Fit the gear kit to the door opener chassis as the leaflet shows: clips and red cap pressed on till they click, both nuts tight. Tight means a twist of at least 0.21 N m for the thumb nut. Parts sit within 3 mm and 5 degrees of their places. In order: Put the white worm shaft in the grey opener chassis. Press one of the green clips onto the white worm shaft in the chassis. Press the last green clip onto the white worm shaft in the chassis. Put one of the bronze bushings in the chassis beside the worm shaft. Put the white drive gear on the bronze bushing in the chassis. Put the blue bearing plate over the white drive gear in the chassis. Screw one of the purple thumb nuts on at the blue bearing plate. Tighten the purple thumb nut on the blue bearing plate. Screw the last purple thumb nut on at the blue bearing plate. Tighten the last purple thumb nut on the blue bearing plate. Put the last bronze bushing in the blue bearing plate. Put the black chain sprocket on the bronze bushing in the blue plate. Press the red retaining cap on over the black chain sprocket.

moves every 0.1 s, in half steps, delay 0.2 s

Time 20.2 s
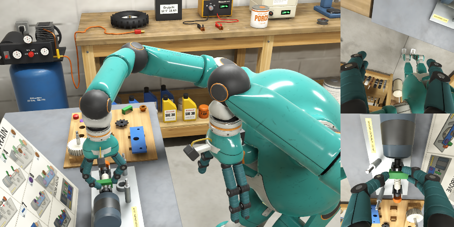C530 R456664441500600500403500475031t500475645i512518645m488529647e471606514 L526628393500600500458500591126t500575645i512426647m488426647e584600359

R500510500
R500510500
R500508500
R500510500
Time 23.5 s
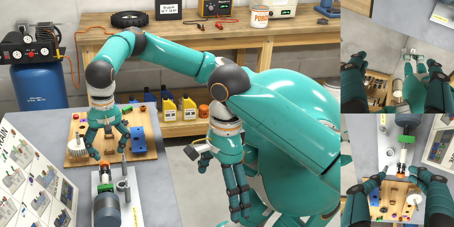C530 R456653464500600500406500466051t500466645i512532647m488534647e469600534 L525628393500600500458500591126t500575645i512426647m488426647e584600359

R500512626502480499500i500501500
R500510626502480499500
R499510625502480499500
R499512622502480499500
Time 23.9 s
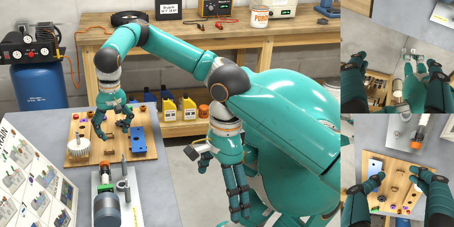C530 R456655491500600500412499453052t500465645i512534647m488534647e472602561 L526628393500600500458500591126t500575645i512426647m488426647e584600359

R497512623502480499500
R499510625502480499500
R501510628502482499500
R503510626502482499500
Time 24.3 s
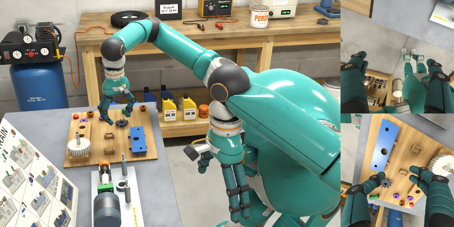C530 R456658518500600500420500440052t500465645i512534647m488534647e482606584 L526628393500600500458500591126t500575645i512426647m488426647e584600359

R502512625500484500500
R499516622500486500500
R500524611503488500500e574516550
R500534592503490500500e560518536
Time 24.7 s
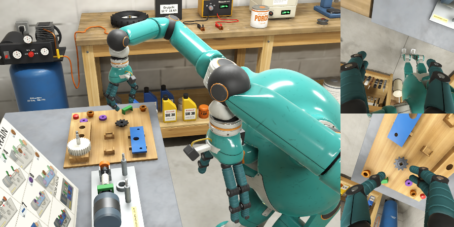C530 R457660545500600499428499431052t500465645i512534647m488534647e499610603 L526628393500600500458500591126t500575645i512426647m488426647e584600359

R499538567502492499500e542514525
R500536540
R499526517
R498516504
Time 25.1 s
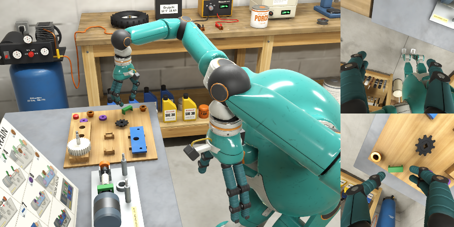C530 R457667563501600500433500426052t500465645i512534647m488534647e512614611 L526628393500600500458500591126t500575645i512426647m488426647e584600359

hold
hold
R502514499
R503528497
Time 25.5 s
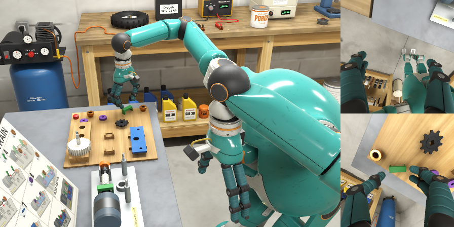C530 R456670564501600500433501426052t500465645i512534647m488534647e513614612 L526628393500600500458500591126t500575645i512426647m488426647e584600359

R502530499
R502524499
hold
R500504500
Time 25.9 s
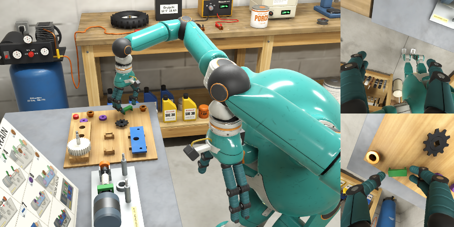C530 R457675564501600500433501426052t500465645i512534647m488534647e513614612 L526628393500600500458500591126t500575645i512426647m488426647e584600359

hold
Rt500505500i500495500m500495500
hold
Ri500495500m500495500
Rt500505500i500495500m500495500
Ri500495500m500495500
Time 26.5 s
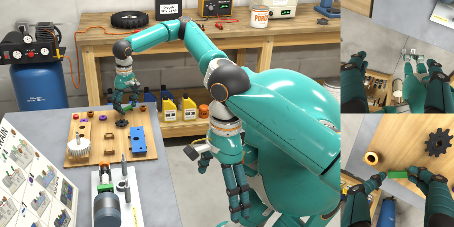C530 R457676564501600500433501426045t500469645i512531647m488531647e513614612 L526628393500600500458500591126t500575645i512426647m488426647e584600359

Rt500505500i500495500m500495500
Rt500501500i500499500m500499500
Rt500507498i500495498m500494498
Rt500513496i500491497m500490497
Rt500517494i500488496m500487496
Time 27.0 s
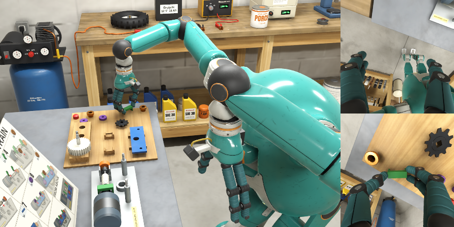C530 R457676564501600500433501426040t500471646i512527647m488528647e513614612 L526628393500600500458500591126t500575645i512426647m488426647e584600359

Rt500516495i500489497
R500490500t500516495m500486496
R499470498
R497452481498502501500
